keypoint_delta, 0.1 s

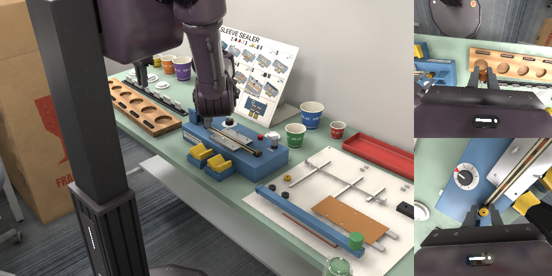R -34 698 1249, 0 100 0, -13 0 -99, 29. L -256 589 1349, 0 100 -1, -64 0 77, 17. Base. Camera 779, -3 52 85, 100 6 0

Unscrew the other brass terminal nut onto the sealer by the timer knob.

R499501500506499498496499500 L500500500511500487489500513 B500500500
